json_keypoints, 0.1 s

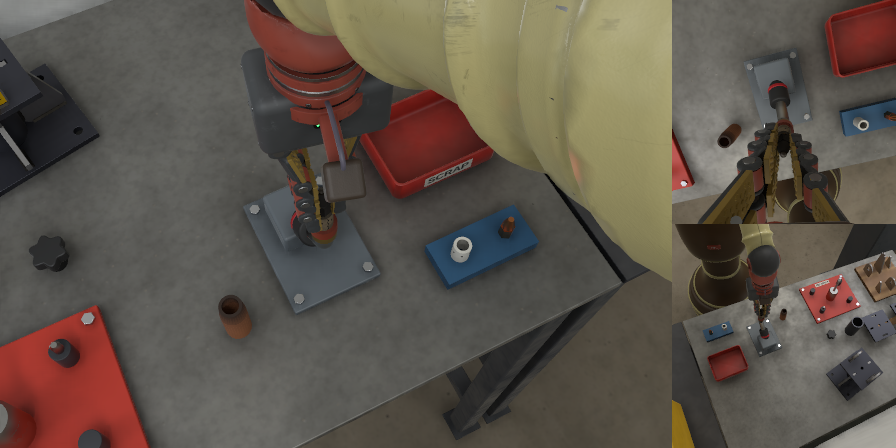R 656 184 170, 0 1 -100, 12 -99 -1, 11. Camera 366 206 714, 43 -5 -90, -14 -99 -1
{"arm": {"points": [656.0, 182.5, 290.2, 654.0, 199.1, 170.3, 657.7, 168.0, 170.1]}}

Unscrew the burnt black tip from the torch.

{"arm": {"points": [655.8, 182.5, 290.1, 648.3, 195.1, 170.3, 663.9, 172.9, 170.0]}}
